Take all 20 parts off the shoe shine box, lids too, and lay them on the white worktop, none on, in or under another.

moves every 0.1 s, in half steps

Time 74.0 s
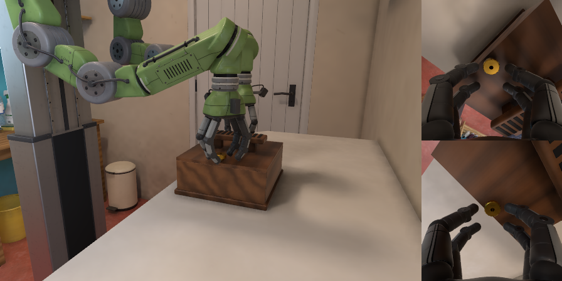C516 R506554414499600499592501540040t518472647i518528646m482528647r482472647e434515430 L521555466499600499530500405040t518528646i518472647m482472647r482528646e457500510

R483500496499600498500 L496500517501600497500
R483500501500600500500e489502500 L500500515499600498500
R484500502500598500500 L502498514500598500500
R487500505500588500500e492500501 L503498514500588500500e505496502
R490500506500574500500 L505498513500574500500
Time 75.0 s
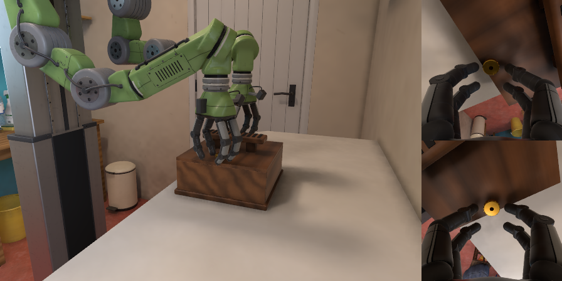C516 R501555414499600500568500427040t518472647i518528646m482528647r482472647e430518431 L522555470500600500421500439040t518528646i518472647m482472647r482528646e457496512

hold
hold
hold
R496500502
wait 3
Rt500505500i500495500m500495500r500506500 Lt500496500i500505500m500505500r500495500
hold
Rt500505500i500495500m500495500r500506500 Lt500496500i500505500m500505500
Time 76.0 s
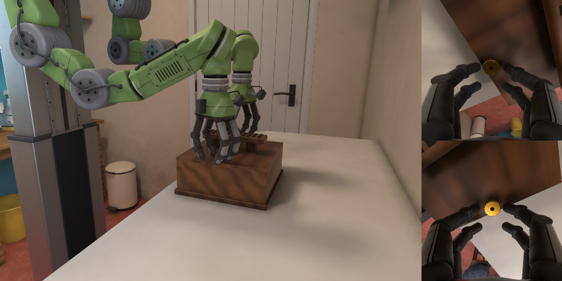C516 R501555414499600500569500427033t518476647i518525646m482524647r482476647e430518431 L522555470500600500421500439034t518525646i518475647m482475647r482525646e457496512

Rt500505500i500495500m500495500r500506500 Lt500496500i500505500m500505500r500496500
Rt500505500i500495500m500495500r500506500 Lt500496500i500505500m500505500r500496500
Rt500505500i500495500m500495500r500506500 Lt500496500i500505500m500505500r500496500
Rt500505500i500501500m500495500r500506500 L496498502t500496500i500500499m500505500r500496500
Rt500499500i500501500m500495500r500506500 Lt500496500i500499499m500505500r500496500
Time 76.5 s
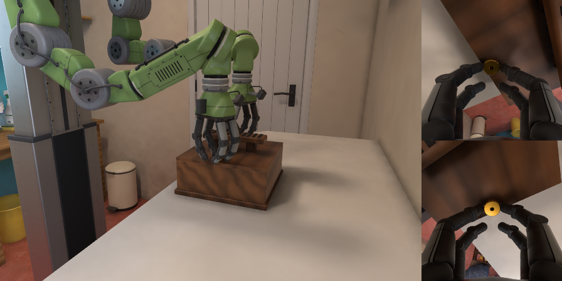C516 R501555414499600500569500427023t518482647i518521647m482517647r482485647e430518431 L522555470500600500421500439024t518519646i518479647m482482647r482519646e456496512

Rt500499500m500495500r500506500 Lt500498500i500499500m500505500r500496500
Rm500495500r500506500 Lt500501500m500505500r500496500
Rm500495500r500506500 Lm500505500r500496500
Rm500495500r500506500 Lm500505500r500496500
Rm500494500 Lm500505500r500496500
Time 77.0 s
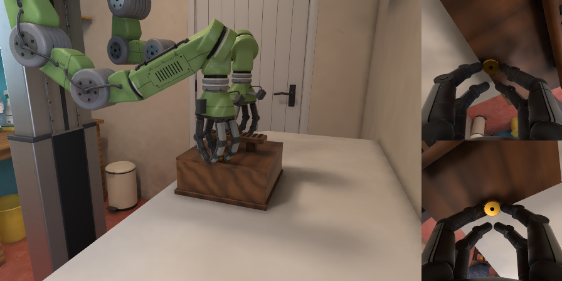C516 R501555414499600500569501427025t518481647i518522647m482510647r482494647e430518431 L522555470500600500421500439025t518519647i518477647m482490647r482513646e456496512

Rm500494500 Lm500505500r500496500
Rt500506498i500493498m500494497r500507497 Lm500505500r500495500
Rt500515495i500480493m500482490r500520489 Lr500495500
Rt500522490i500470486m500472482r500530480 Lr500495500
Rt500523489i500467484m500470480r500532478 Lt500497499i500505498m500505497r500496498
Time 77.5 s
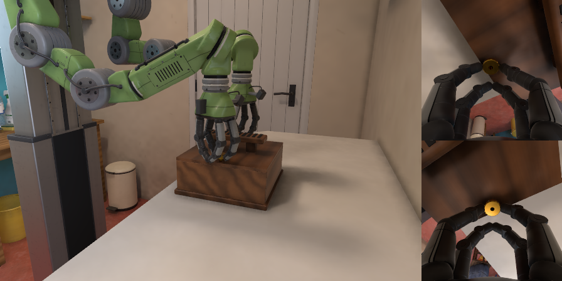C516 R501555414499600500569501427020t518484646i518519646m482506646r482496646e430518431 L522555470500600500421500439025t518519646i518478647m482494647r482508647e456496512

R499498498500494500500m500470481 L497500499500492500500t500488496i500518494m500518491r500484492
R501496497500478500500r500531479 L495500498500476500500t500480492i500529488m500528483r500473484
R503496497500458500500 L494500496500458500500t500478490i500532485m500531480r500470481
R507496495500438500500 L493500494500440500500m500531480r500469481
R508498494500428500500 L493500492500430500500t501481491i500528487m500528482r500472483
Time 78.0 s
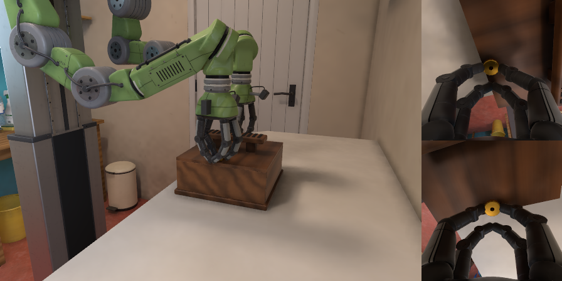C516 R502555414499600500587501450018t519484646i518518646m482506646r482496646e431517430 L522555469500600500442500419018t518516646i518481646m482497646r482507646e456498512

R509496496502426499500 L493500492500426500500t501484493i500523490m500524486r500476487
R509496496500426500500 L494500492500424500500t500482492i500526489m500526484r500474485
R510496498499424498500 L496500491500424500500t500483492i500525489r500475485
R512496502499424498500 L498500490500424500500t500482492i500526489r500474485
R510496503500426500500 L499500492501424502500t500480490i500529486m500529481r500471482
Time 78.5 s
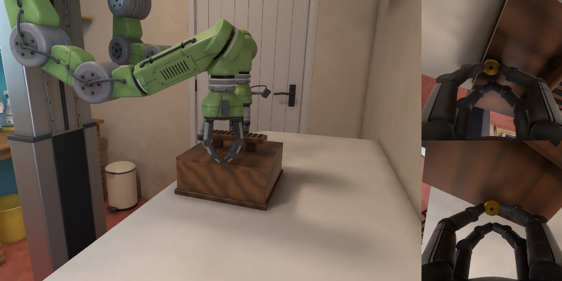C516 R506555413499600499598501518018t519484646i518518646m482506646r482496646e433514430 L521555466500600500507500400018t518516646i518482646m482497646r482507646e457501511

R509496505500426500500 L501500491501424502500t500478490i500530486m500531480r500470481
R507498508500424500500 L503500492500424500500
R506496508500424500500 L503500492500424500500
R504496509500426500500e505480502 L504500494500426500500
R505498511500426500500 L505500496500424500500
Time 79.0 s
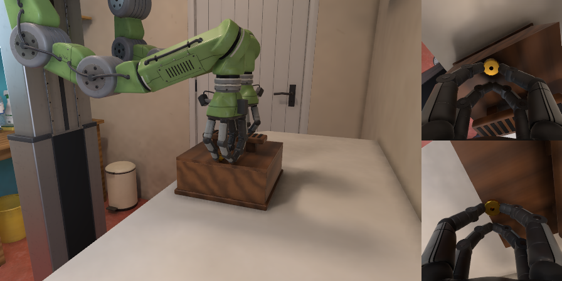C516 R508555414499600499564501577018t519484646i518519646m482506646r482496646e434510430 L522555464500600500570500428018t518516646i518482646m482497646r482507646e459504508

R503498512500424500500 L506498498500424500500
R501498513500424500500 L506498500500424500500
R499498513500424500500 L506498500498424501500
R497498514500424500500 L507498501498424501500
R495498515500426500500 L507498501501424502500
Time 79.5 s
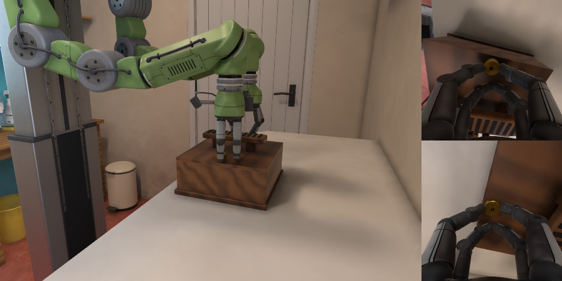C516 R510555417500600499500501600018t519484646i518518646m482506646r482496646e434507431 L525555463500600499600500490018t517517646i518483646m482497646r482507646e462507507

R493496514501426502500 L508498503501424502500
R491496515501424502500 L506498504500424500500
R488496513500424500500 L507498506500424500500
R487496512500426500500 L506498508500424500500
R487496510500426500500 L506498508500426500500
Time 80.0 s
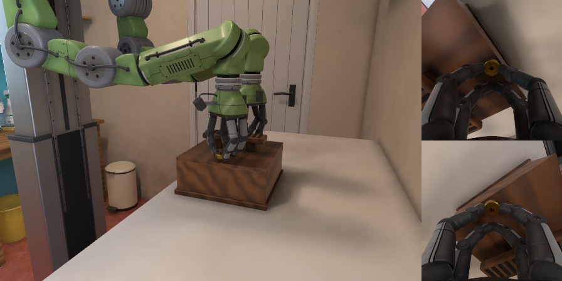C516 R509555421501600499436501577018t518484646i518518646m482506646r482496646e432505433 L527555464500600499582501557018t517516646i518482646m482497646r482507646e464509506

R484496509500424500500 L504498509500426500500
R484498509500424500500 L504498509500424500500
R483500507501426502500 L503498512500424500500
R484500504501426502500e492484501 L501498513498424501500
R484500504501426502500 L501498513500426500500
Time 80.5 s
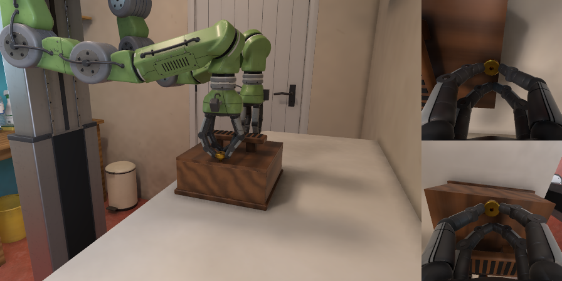C516 R506554422501600500403501524018t519484646i518517646m482506646r482496646e429503434 L529555466500600499533501594018t518516646i518482646m482497646r482507646e466512507

R484500502500426500500 L496496512500426500500
R484500498500426500500 L495496513500424500500t501478489i499529486
R483500496500424500500 L492498512500424500500i499529486
R485498495500424500500 L492498512500424500500i499529486
R484498493500426500500 L492498512500426500500i499529486
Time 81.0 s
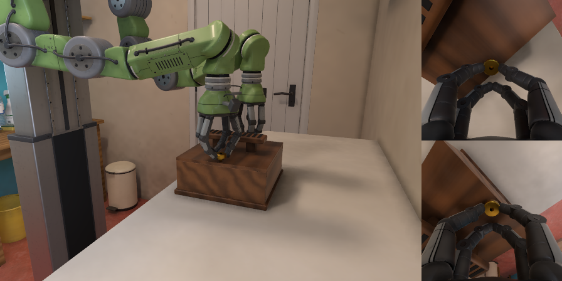C516 R502555422501600500414501449018t519484646i518518646m482506646r482496646e426500434 L528555469501600499458501591018t518516646i518482646m482497646r482507646e465515508

R485496491500426500500 L491500510500426500500i499530486
R487496490500426500500 L490498508500426500500i499530486
R489498489500426500500i501471485 L488498507500426500500i499530486
R491498489498426501500 L487498505501424502500i499530486e495498504
R491498489498426501500 L486498503501424502500i499530486
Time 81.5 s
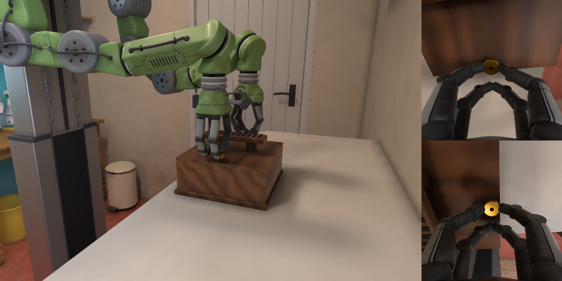C516 R500554419500600501466501406018t519484646i518517646m482506646r482496646e424497433 L526555471501600500410501543018t518516646i518482646m482497646r482507646e463517509

R494498490500430500500 L486498503500430500500i499530486
R496498491500438500500e505500496 L487498501500438500500i499530485
R497498493500450500500 L489496500500450500500
R498498494500462500500e506508498 L493498499500464500500e502502499
R497496497500476500500 L496496500500476500500t500481491i499527487m500528482r500472483
